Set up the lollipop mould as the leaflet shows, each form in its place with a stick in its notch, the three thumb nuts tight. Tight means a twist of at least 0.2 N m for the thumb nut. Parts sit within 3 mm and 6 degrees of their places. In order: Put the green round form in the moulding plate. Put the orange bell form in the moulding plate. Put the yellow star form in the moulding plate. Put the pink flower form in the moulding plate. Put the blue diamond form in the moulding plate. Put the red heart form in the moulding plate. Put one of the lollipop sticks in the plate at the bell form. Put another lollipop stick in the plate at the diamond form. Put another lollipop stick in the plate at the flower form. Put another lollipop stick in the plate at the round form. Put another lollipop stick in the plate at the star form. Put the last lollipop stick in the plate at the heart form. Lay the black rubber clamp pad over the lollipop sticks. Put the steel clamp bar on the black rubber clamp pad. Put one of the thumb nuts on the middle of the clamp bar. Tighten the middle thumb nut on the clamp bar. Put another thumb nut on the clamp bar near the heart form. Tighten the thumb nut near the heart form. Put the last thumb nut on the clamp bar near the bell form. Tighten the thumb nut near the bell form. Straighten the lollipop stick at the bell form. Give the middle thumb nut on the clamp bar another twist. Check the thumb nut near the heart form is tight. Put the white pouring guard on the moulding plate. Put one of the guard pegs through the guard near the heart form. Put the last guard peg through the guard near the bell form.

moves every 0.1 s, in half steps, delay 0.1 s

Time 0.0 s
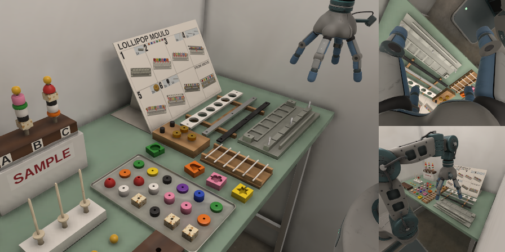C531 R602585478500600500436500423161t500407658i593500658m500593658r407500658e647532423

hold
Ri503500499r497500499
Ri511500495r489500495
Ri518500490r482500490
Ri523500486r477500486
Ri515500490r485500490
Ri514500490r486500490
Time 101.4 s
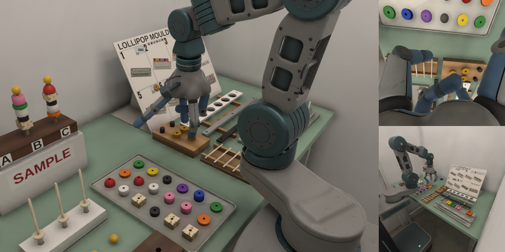C531 R504612435504600501474500597055t500463657i629500633m500537657r523500599e552519392

R479504495501462499500
R478504496501462499500
R476504497501462499500
R475504499501462499500
R476504500501462499500
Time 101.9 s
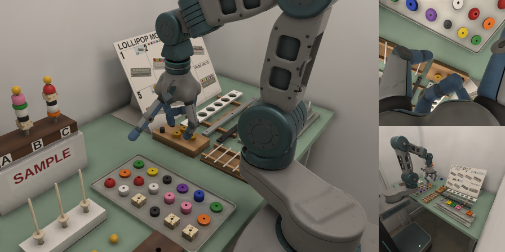C531 R497613434504600504439499579055t500463657i629500633m500537657r523500599e549519394

R477504499501462499500
R477502499501462499500
R476502497501462499500
R476502497503462500500
R477504499503462500500
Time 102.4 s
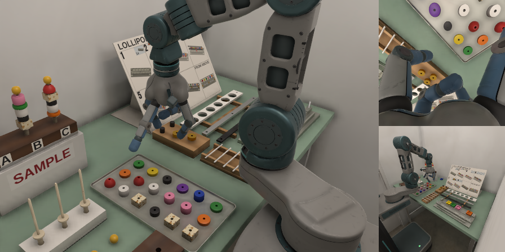C531 R491614434504600507415500552055t500463657i629500633m500537657r523500599e545519397

R476504500501462499500
R474504502501462499500
R473504503500462500500
R471504507501462501500
R468506513503462500500
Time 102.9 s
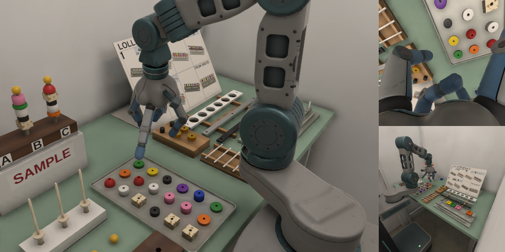C531 R485615434502600509402500522055t500463657i629500633m500537657r523500599e541519398

R465504515503462500500
R464504517501462501500
R465506515501462501500
R465506515503462500500
R464506517504462502500
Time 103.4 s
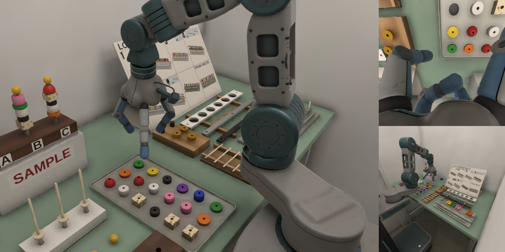C531 R476617438498599511401500486055t500463657i629500633m500537657r523500599e535520402

R464506517503462503500
R465506518501462501500
R461508519503462500500
R453510526503464500500
R446510533503464503500
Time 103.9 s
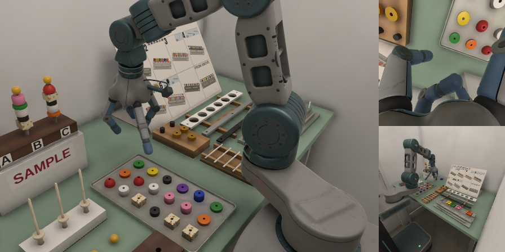C531 R464619443494599511414500449055t500463657i629500633m500537657r523500599e525524407

R434512544503464503500
R425514552503466503500
R424514553501470501500
R428512549501476501500
R434512541501484501500
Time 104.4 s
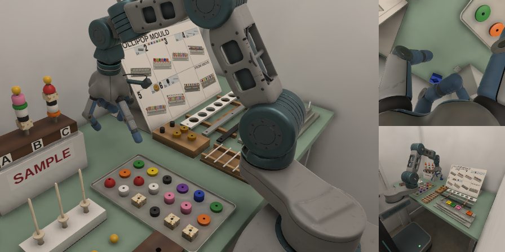C531 R447622454490599510432500426055t500463657i629500633m500537657r523500599e513531414

R438512532500492503500
R446510527501496504500
R454506523
R462504518501500501500
R468504513
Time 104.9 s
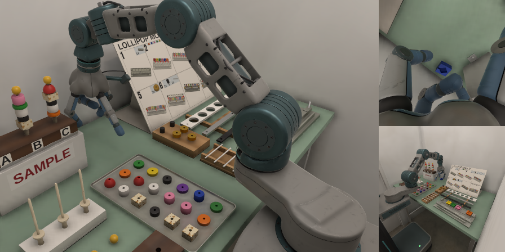C531 R432625463488599509439499421055t500463657i629500633m500537657r523500599e500543420

R477504510
R485502508
hold
hold
hold
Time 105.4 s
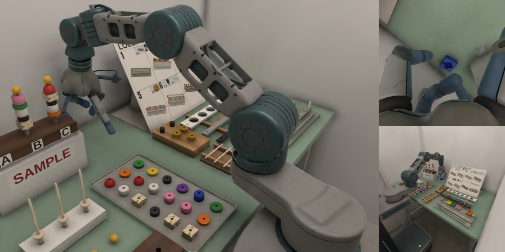C531 R426625465488599509439500421055t500463657i629500633m500537657r523500599e495548421

R496502498
R492506497
R486512494
R485516492
R481518491
